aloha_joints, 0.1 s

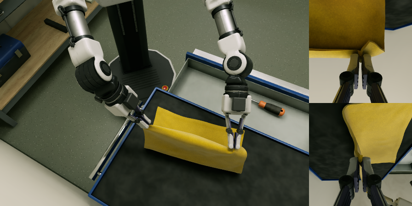R joints 122 -6 51 33 -51 -61, 788 -97 1115, 34 41 -85, -77 64 0, 3. L joints 107 -5 35 56 -19 -64, 926 127 1114, 82 -32 -48, 39 92 5, 3. Torso joints 700. Camera 1087 -117 1766, -47 9 -88, 28 96 -5
[1.868, -0.080, 0.613, 0.969, -0.330, -1.123, 0.03, 2.121, -0.106, 0.892, 0.576, -0.882, -1.066, 0.03, 0.700]

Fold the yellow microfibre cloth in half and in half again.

[1.868, -0.080, 0.613, 0.965, -0.329, -1.120, 0.00, 2.121, -0.106, 0.892, 0.575, -0.881, -1.064, 0.00, 0.700]
